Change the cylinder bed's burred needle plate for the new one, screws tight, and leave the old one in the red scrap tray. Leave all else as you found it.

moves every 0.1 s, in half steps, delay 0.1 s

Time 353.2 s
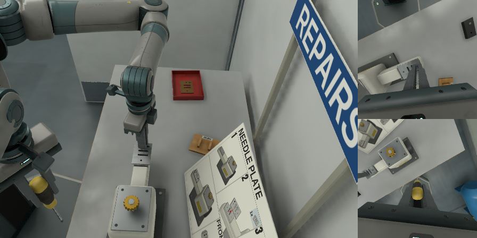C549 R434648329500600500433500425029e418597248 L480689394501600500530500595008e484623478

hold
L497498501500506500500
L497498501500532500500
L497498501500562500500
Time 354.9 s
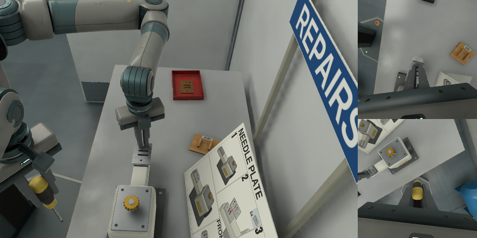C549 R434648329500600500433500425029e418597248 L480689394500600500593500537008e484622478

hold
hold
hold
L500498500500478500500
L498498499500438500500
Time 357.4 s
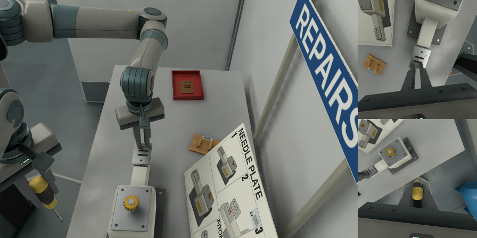C549 R434648329500600500433500425029e418597248 L480689394500600500407500463015e483632478

hold
L497498501500500500494
hold
L497498501500500500497
hold
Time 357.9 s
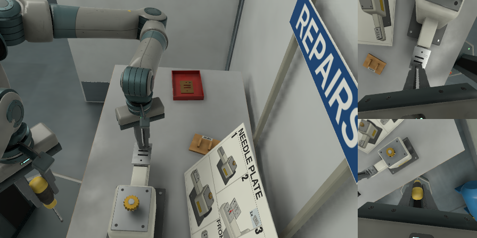C549 R434648329500600500433500425029e418597248 L480689394500600500407500463008e483632478

L497498501500500500497
hold
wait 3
L497498501500510500500
L497498501500540500500
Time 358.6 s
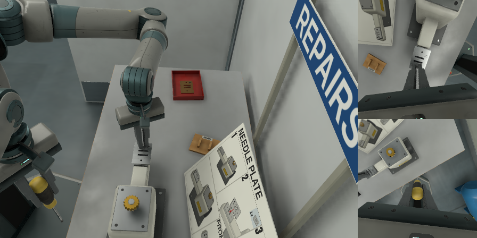C549 R434648329500600500433500425029e418597248 L480689394500600500407500463008e483632478

L497498501500572500500
L498498499500592500500
L498498499500598500500
L498498499500598500500
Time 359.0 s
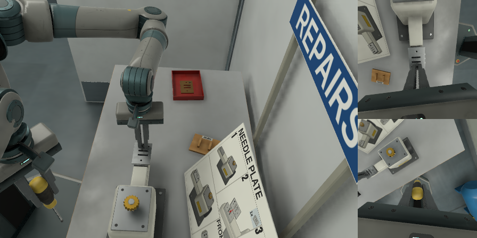C549 R434648329500600500433500425029e418597248 L480689393500600500400500503008e483631478

L498498499500600500500
L497498501500600500500
L497498501500600500500
L498498499500600500504
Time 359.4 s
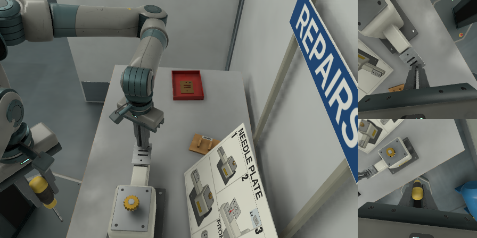C549 R434648329500600500433500425029e418597248 L480689394500600500419500558008e483630478

L498498499500600500500
L498498499500600500500
L498498499500600500500
L497498501500600500500
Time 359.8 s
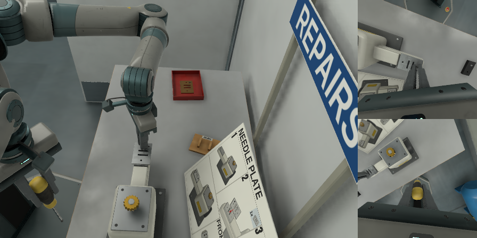C549 R434648329500600500433500425029e418597248 L480689394500600501466500594008e483629478

L497498501498600499500
L497498501498600499500
L497498501500600500500
L497498501500600500500
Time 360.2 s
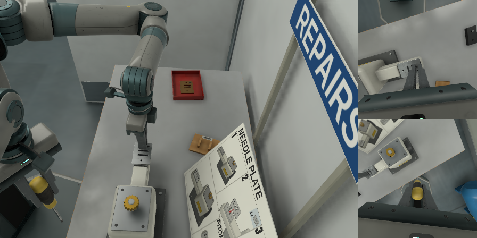C549 R434648329500600500433500425029e418597248 L480689394501600500525500597008e483628478

L497498501500600500500
L497498501500600500500
L497498501500600500500
L497498501500590500500
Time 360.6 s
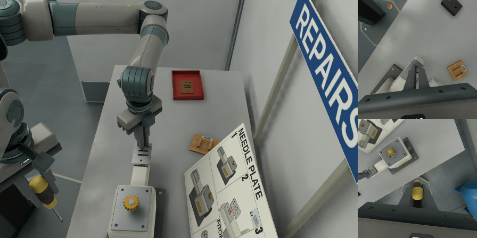C549 R434648329500600500433500425029e418597248 L480689394501600500575500566008e483627478

L497498501500560500500
hold
hold
hold
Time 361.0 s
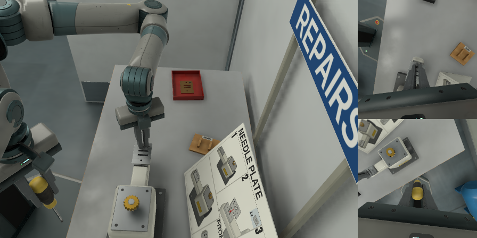C549 R434648329500600500433500425029e418597248 L480689394501600500593500538008e483626478

hold
L497498501500500500514
L497498501500500500507
hold
hold
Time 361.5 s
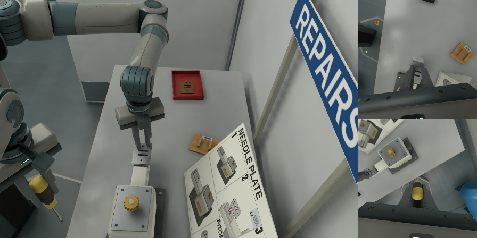C549 R434648329500600500433500425029e418597248 L480689394501600500593500537015e483626478

hold
hold
L500498500500488500500
L500498500500450500500
L498498499500412500500
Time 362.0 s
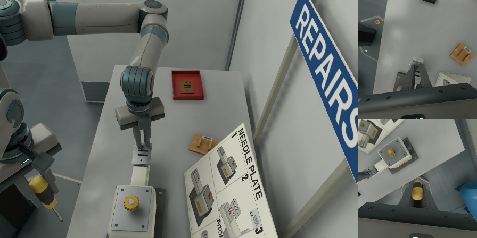C549 R434648329500600500433500425029e418597248 L480689394500600500592500539015e483626478

L497498501500386500500
L497498501500378500500
L497498501501376498500
L497498501501376498500
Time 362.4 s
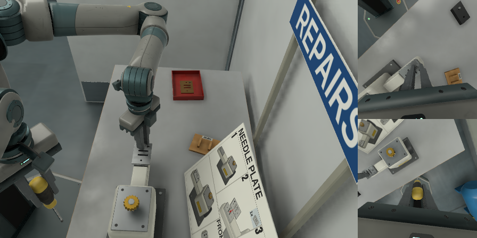C549 R434648329500600500433500425029e418597248 L480689394500600500547500588015e483628478

L497500501501374498500
L499500502498374499500
L500498500498374499500
L500498500498376499500
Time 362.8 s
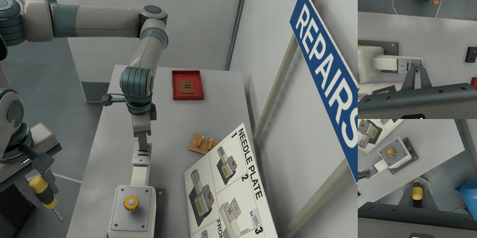C549 R434648329500600500433500425029e418597248 L480689394501600500475500597015e483630478

L497498501500376500500
L497498501500374500500
L497498501500374500500
L497498501500374500500
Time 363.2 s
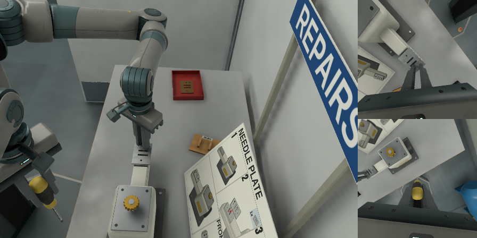C549 R434648329500600500433500425029e418597248 L480689394501600500416500554015e482633478

L497498501500376500500
L499498502500376500500
L500498500500394500500
L498498499500432500500
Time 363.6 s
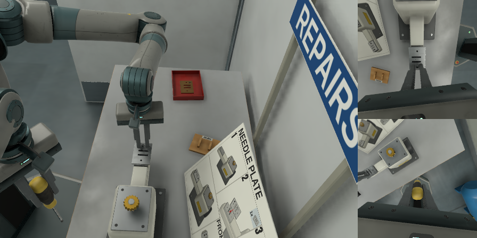C549 R434648329500600500433500425029e418597248 L480689394500600500401500483015e482636477

L497500501
hold
L497498501500498500500
hold
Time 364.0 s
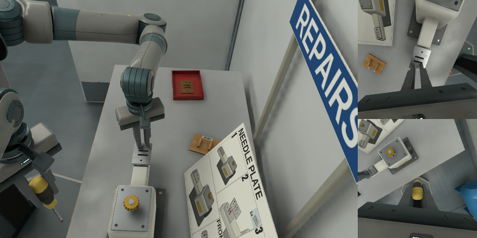C549 R434648329500600500433500425029e418597248 L480689394500600501407500463015e482637477

hold
L499498502500500500494
hold
L499498502500500500496
L497498501500500500497
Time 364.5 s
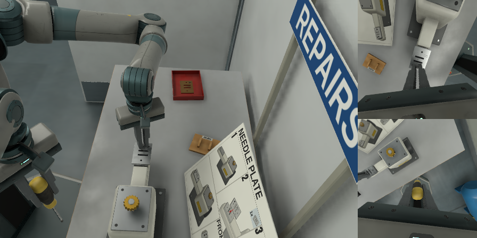C549 R434648329500600500433500425029e418597248 L480689394500600500407500462008e482637477

hold
hold
hold
hold
hold
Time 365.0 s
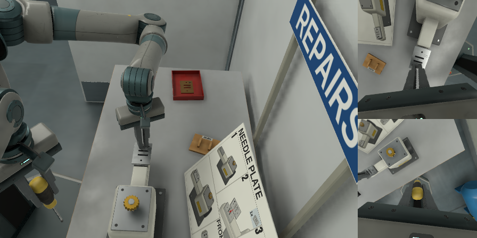C549 R434648329500600500433500425029e418597248 L480689394500600500407500462008e482637477

hold
L497498501500516500500
L497498501500546500500
L497498501500576500500
L498498499500592500500
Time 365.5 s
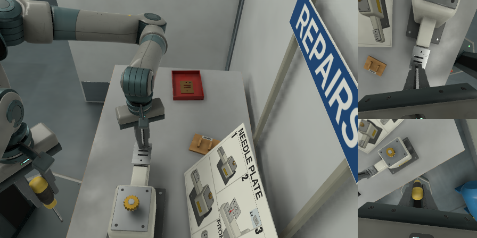C549 R434648329500600500433500425029e418597248 L480689394500600500404500471008e482637477

L498498499500598500500
L498498499500600500500
L498498499500600500500
L497498501500600500500
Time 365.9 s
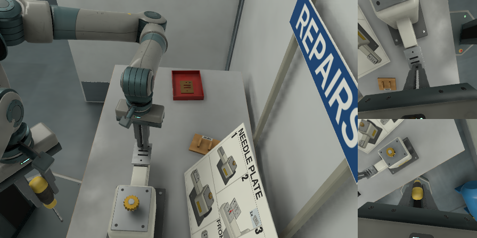C549 R434648329500600500433500425029e418597248 L480689394500600501404500527008e482635477

L497498501500600500500
L497498501500600500500
L497498501500600500500
L498498499500600500500
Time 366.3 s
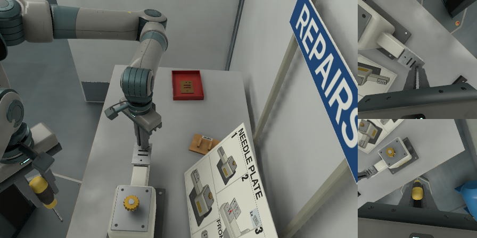C549 R435648329500600500433500425029e418597248 L480689394500600501436500577008e482633477

L498498499500600500500
L498498499500600500500
L498498499500600500500
L498498499500600500500
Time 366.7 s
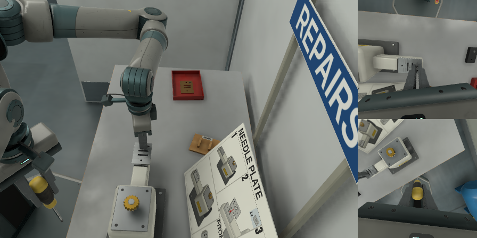C549 R434648329500600500433500425029e418597248 L480689394501600501490499600008e483632477

L497498501500600500500
L497498501500600500500
L497498501500600500500
L497498501500600500500
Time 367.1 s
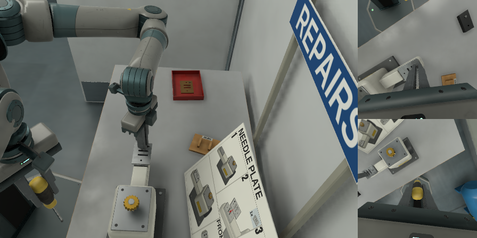C549 R434648329500600500433500425029e418597248 L480689394501600501548499588008e483630478

L497498501500600500500
L498498499500586500500
L498498499500554500500
hold
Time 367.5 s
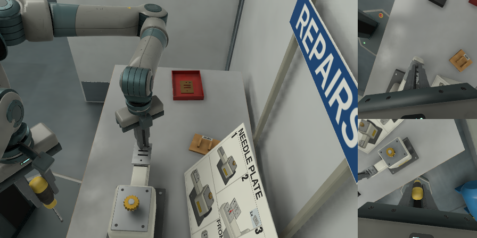C549 R434648329500600500433500425029e418597248 L480689394501600500588499547008e483629478

hold
hold
hold
L497498501500500500507
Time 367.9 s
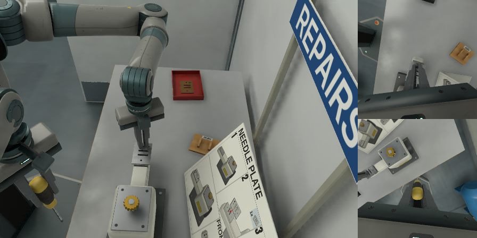C549 R434648329500600500433500425029e418597248 L480689394501600500593499537008e483629478

hold
hold
hold
hold
L499498502500482500500
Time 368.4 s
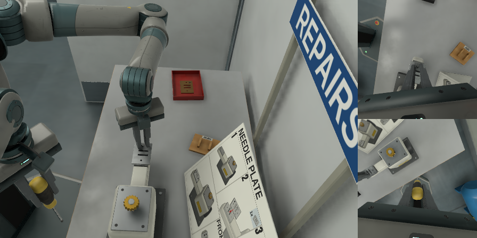C549 R434648329500600500433500425029e418597248 L480689394501600500593499537015e483629478

L499498502500442500500
L498498499500406500500
L498500499500384500500
L497498501500376500500
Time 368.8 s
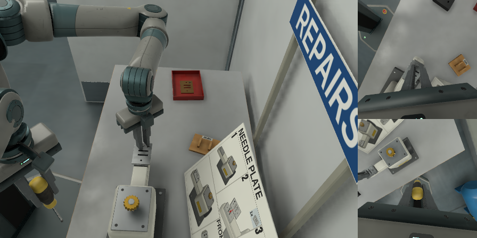C549 R434648329500600500433500425029e418597248 L480689394500600500574499568015e483630478

L499498502501374498500
L497498501501374498500
L497498501501376498500
L497498501498376499500
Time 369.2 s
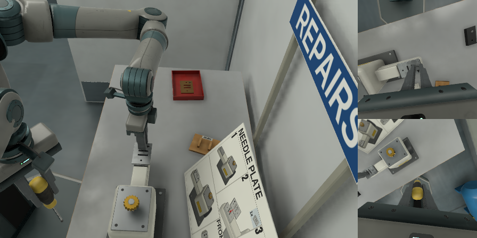C549 R434648329500600500433500425029e418597248 L480689394500600501508499600015e483632477

L499498502498374499500
L499498502500374500500
L497498501500374500500
L497500501500376500500
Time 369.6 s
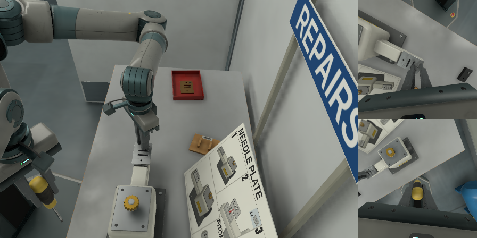C549 R434648329500600500433500425029e418597248 L480689394500600501438500578015e482635477

L498498499500376500500
L498498499500374500500
L497498501500374500500
L497498501500374500500
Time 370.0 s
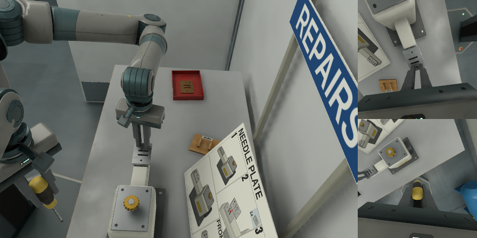C549 R434648329500600500433500425029e418597248 L480689393500600500401499515015e482637477

L497500501500402500500
L498500499500442500500
L500498500
hold
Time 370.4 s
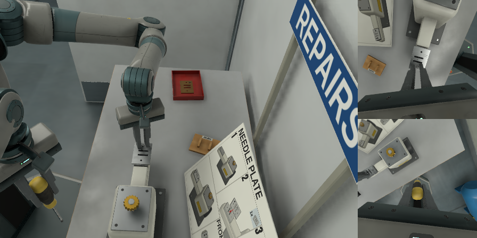C549 R434648329500600500433500425029e418597248 L480689393499600500407499464015e481640476

hold
L497498501500500500494
hold
L497498501500500500497
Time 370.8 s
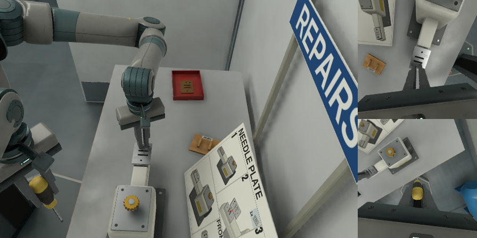C549 R434648329500600500433500425029e418597248 L480689393499600500407499463008e481640476

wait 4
L497498501500500500497
hold
hold
L497498501500508500500
L497498501500536500500
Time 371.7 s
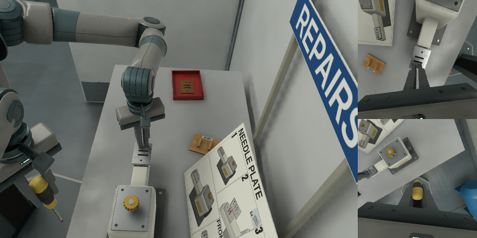C549 R434648329500600500433500425029e418597248 L480689393499600500407499463008e481640476

L497498501500568500500
L497498501500588500500
L497498501500598500500
L497498501500600500500
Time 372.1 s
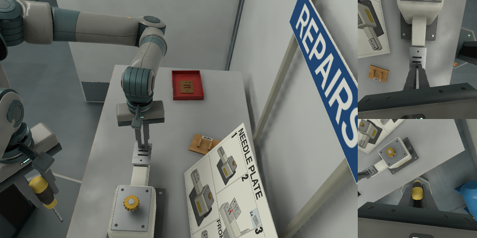C549 R434648329500600500433500425029e418597248 L480689393499600500400499494008e481639477

L498498499500600500500
L498498499500600500500
L499498502500600500500
L499498502500600500500
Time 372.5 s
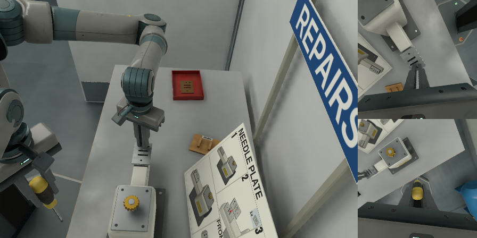C549 R434648329500600500433500425029e418597248 L480689393500600501414499551008e482637477

L499498502501600498500
L499498502501600498500
L500498500500600500500
L498498499500600500500
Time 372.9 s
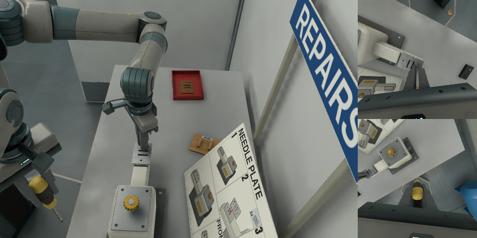C549 R434648329500600500433500425029e418597248 L480689394500600501458499591008e482635477

L498498499500600500500
L497498501500600500500
L499498502500600500500
L499498502500600500500
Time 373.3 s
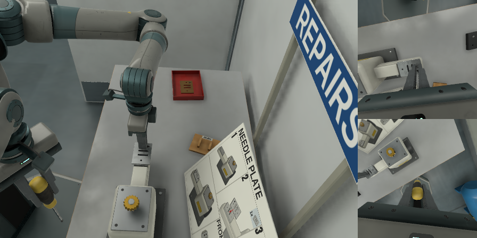C549 R434648329500600500433500425029e418597248 L480689394501600501516499599008e483633477

L499498502500600500500
L497498501500600500500
L498498499500600500500
L498498499500592500500
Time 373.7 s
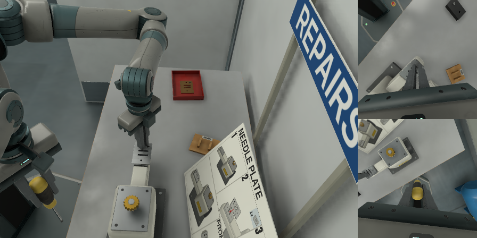C549 R434648329500600500433500425029e418597248 L480689394501600501569499573008e483632477

L498498499500562500500
L497498501500532500500
hold
hold
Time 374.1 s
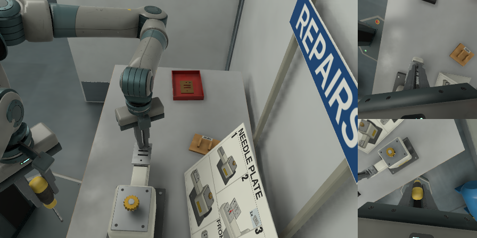C549 R434648329500600500433500425029e418597248 L480689394501600500592499540008e483631478

hold
L497498501500500500507
hold
hold
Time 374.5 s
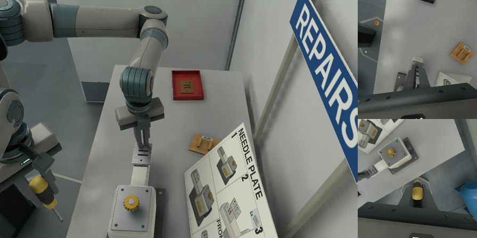C549 R434648329500600500433500425029e418597248 L480689394501600500593499537015e483631478

hold
L500498500500490500500
L500498500500454500500
L497498501500416500500
L497498501500388500500
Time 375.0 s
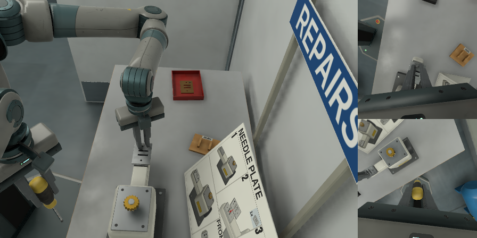C549 R434648329500600500433500425029e418597248 L480689394501600500589499545015e483631478

L497498501500378500500
L497498501500376500500
L497500501501376498500
L499498502501374498500
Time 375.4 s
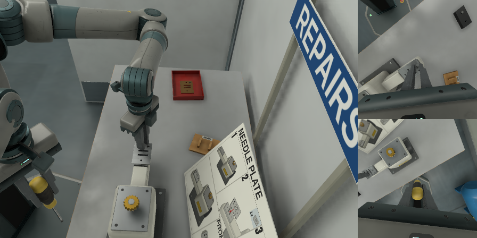C549 R434648329500600500433500425029e418597248 L480689394500600501541499591015e482633477

L499498502501374498500
L499498502500374500500
L498498499498376499500
L498498499498376499500
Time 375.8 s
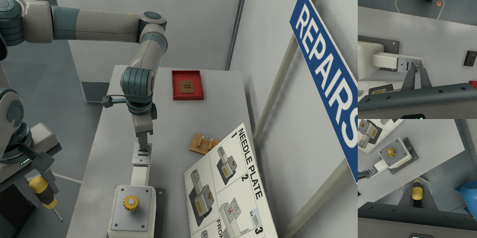C549 R434648329500600500433500425029e418597248 L480689394500600501468499595015e482636477

L497500501500376500500
L497500501500374500500
L498498499500374500500
L498498499500374500500
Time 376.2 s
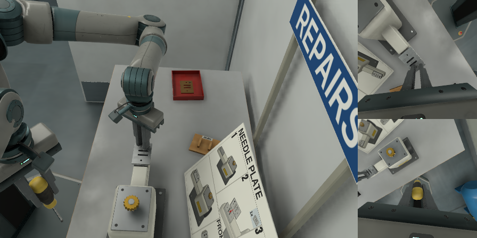C549 R434648329500600500433500425029e418597248 L480689394500600500412500548015e481639477

L498498499500374500500
L499498502500390500500
L497498501500428500500
hold
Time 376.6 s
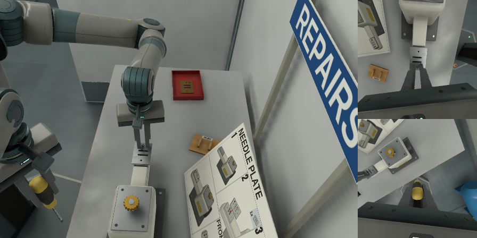C549 R434648329500600500433500425029e418597248 L480689393500600500403500477015e481642476

hold
hold
hold
L498498499500500500494
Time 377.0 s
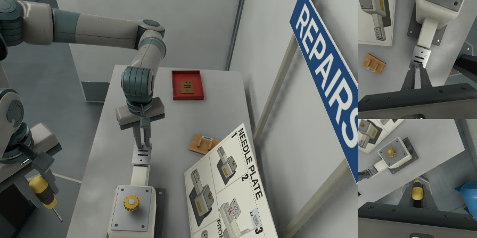C549 R434648329500600500433500425029e418597248 L480689393500600500407500462015e481642476

hold
L498498499500500500497
hold
hold
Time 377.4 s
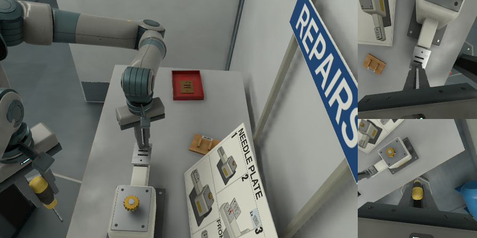C549 R434648329500600500433500425029e418597248 L480689393500600500407500462008e481642476

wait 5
L497498501500514500500
L497498501500544500500
L497498501500574500500
L497498501500592500500
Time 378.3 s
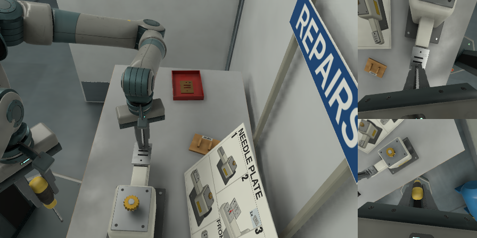C549 R434648329500600500433500425029e418597248 L480689393500600500403500476008e481642476

L497498501500598500500
L497498501500598500500
L497498501500600500500
L497498501500600500500
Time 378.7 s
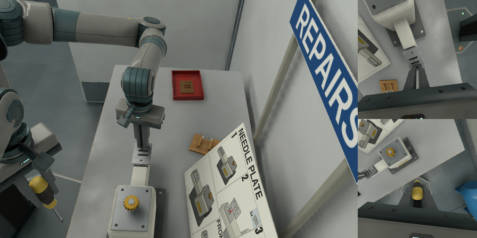C549 R434648329500600500433500425029e418597248 L480689393499600500406499533008e481640476

L497498501500600500500
L497498501500600500500
L497498501500600500500
L497498501500600500500
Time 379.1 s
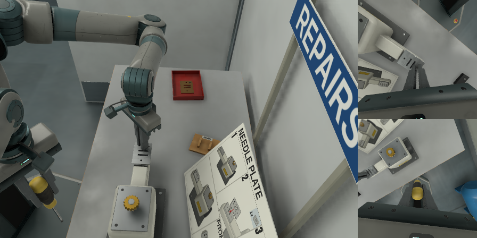C549 R434648329500600500433500425029e418597248 L480689393500600501435499576008e482638476

L499498502500600500500
L499498502500600500500
L499498502500600500500
L499498502500600500500
